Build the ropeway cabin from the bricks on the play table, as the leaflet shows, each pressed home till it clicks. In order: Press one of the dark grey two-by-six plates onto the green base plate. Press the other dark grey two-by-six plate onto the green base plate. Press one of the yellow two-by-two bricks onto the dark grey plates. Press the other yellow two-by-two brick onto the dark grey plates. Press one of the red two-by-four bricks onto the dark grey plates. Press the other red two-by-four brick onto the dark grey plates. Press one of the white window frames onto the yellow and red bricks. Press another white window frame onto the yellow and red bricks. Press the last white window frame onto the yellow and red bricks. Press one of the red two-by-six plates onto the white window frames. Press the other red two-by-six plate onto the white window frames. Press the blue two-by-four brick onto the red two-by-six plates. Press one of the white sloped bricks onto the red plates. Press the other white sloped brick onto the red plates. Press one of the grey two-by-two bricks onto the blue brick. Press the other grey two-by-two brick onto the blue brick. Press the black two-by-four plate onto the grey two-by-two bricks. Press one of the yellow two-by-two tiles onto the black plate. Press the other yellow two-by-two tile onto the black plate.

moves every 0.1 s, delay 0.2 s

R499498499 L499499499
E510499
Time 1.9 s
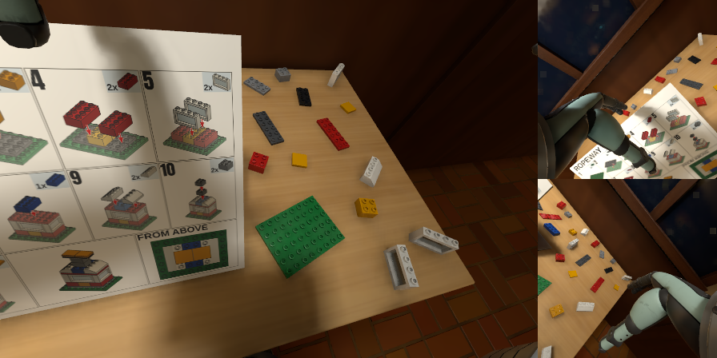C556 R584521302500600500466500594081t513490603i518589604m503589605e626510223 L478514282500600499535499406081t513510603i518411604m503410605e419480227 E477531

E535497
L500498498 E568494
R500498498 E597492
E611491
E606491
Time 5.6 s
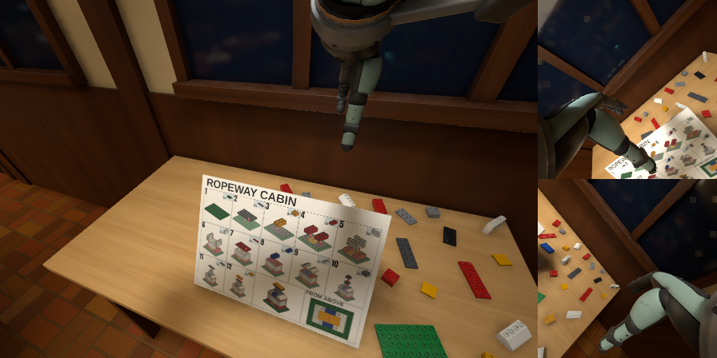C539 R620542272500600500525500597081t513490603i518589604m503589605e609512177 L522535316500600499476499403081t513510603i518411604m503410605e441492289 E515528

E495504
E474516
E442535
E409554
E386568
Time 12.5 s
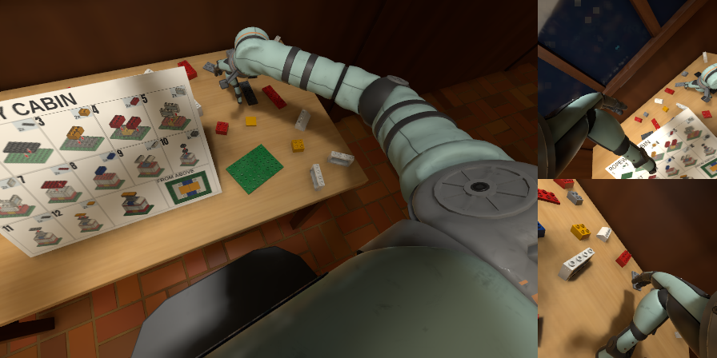C565 R486632381500600500444500583081t513481598i518600597m503601598e564580326 L454526311500600500550500413081t513510603i518411604m503410605e415483235 E470555

R523508514500511500500t500501500i500499501m500500501
R520510512501510500500t500506502i500495502m500498501
R515511508501507500500t501511503i500492503m500496501
R509509504501504499500t500494497i500502499m500501500
R504506501500502499500t500490496m500502500
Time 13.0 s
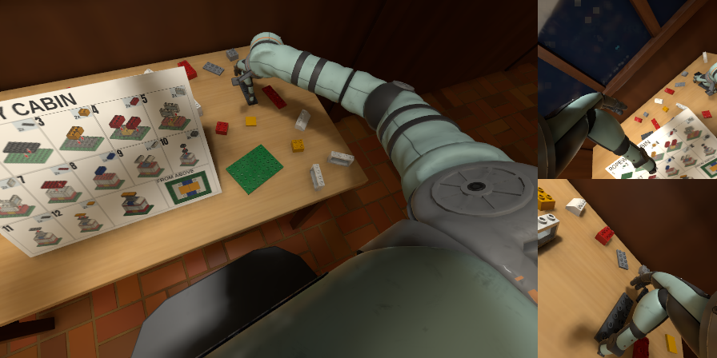C565 R497637388500600500460500592081t513487601i518595600m503598600e567582325 L454526311500600500550500413081t513510603i518411604m503410605e415483235 E470555

R501504499
R499502498i500503499
hold
hold
hold
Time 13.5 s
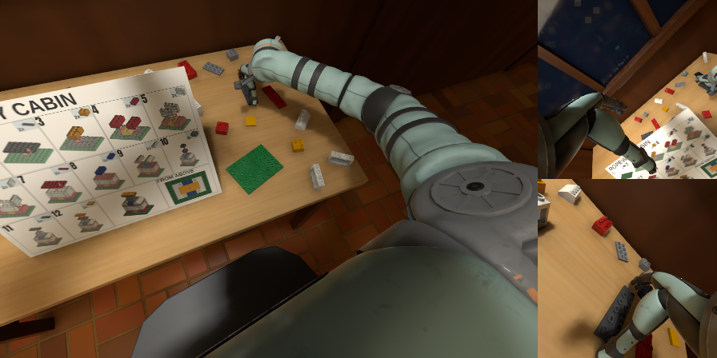C565 R499641389501600500463501593081t513480598i518599598m503599600e566583324 L454526311500600500550500413081t513510603i518411604m503410605e415483235 E470555

R500499499
R500500500
R500501500
R500502500
R500501499
R500500499
R500500499
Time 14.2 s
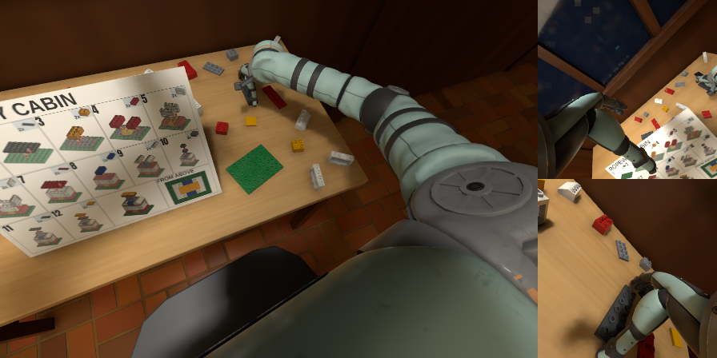C565 R499642390501600499463501593081t513480598i518599598m503599600e566584324 L454526311500600500550500413081t513510603i518411604m503410605e415483235 E470555

hold
R500499499
hold
R500499499
hold
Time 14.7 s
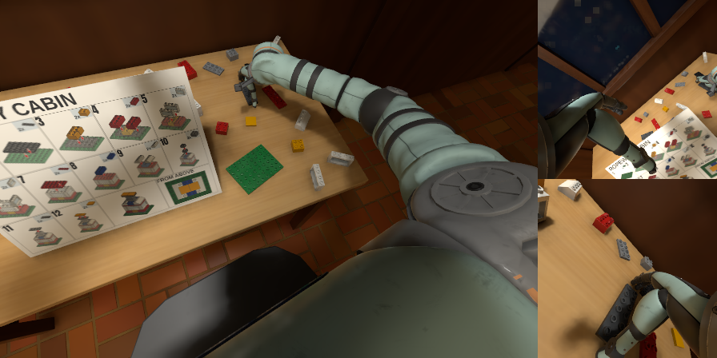C565 R499643390500600500463501593081t513480598i518599598m503599600e565584324 L454526311500600500550500413081t513510603i518411604m503410605e415483235 E470555

R500499499
R500499498
R500499498
R500500499
R500500499
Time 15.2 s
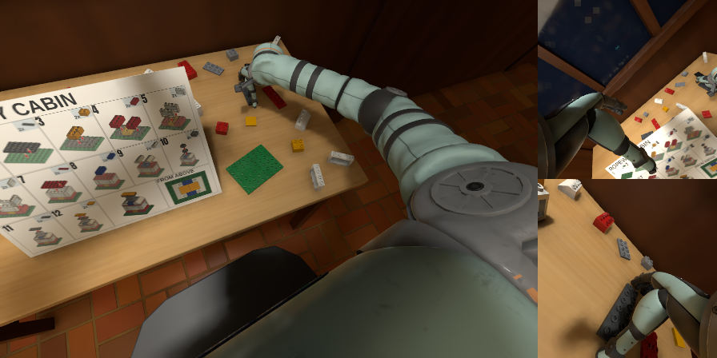C565 R499644390500600500463500593081t513480598i518599598m503599600e565584324 L454526311500600500550500413081t513510603i518411604m503410605e415483235 E470555

R500498499
hold
hold
R500498498
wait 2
R500497499
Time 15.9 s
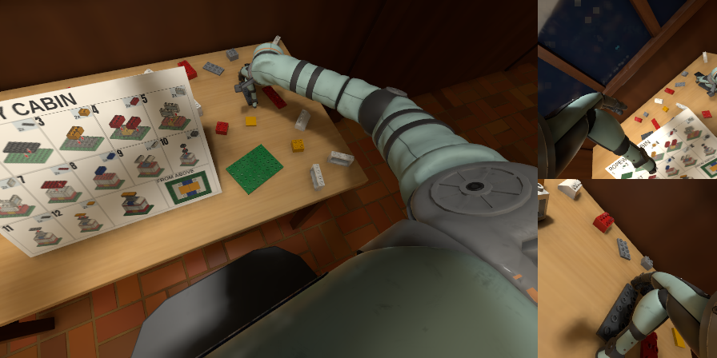C565 R499644390500600500463500593081t513480598i518599598m503599600e565584324 L454526312500600500550500413081t513510603i518411604m503410605e415483235 E470555

R500496498
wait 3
Rt500505502i500495503m500495503
hold
Rt500504502i500495503m500495503
Ri500495503m500495503
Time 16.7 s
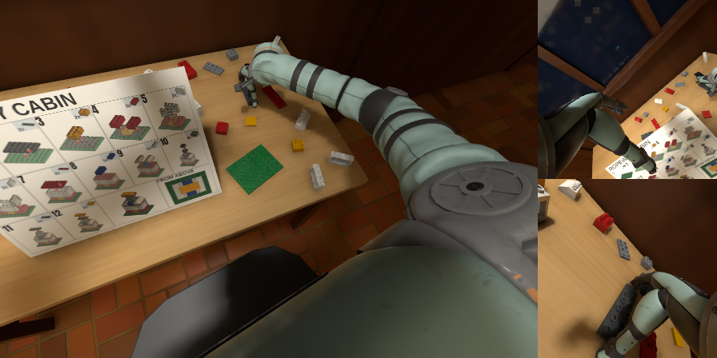C565 R499643390501600500463501593081t513480598i518598599m503598600e565584324 L454526311500600500550500413081t513510603i518411604m503410605e415483235 E470555

Rt500501501i500495503m500494503
Rt500501501i500495503m500494503
R500499499500500500500t500502501i500494502m500493502
Rt500503502i500499500m500492501
Rt501500500
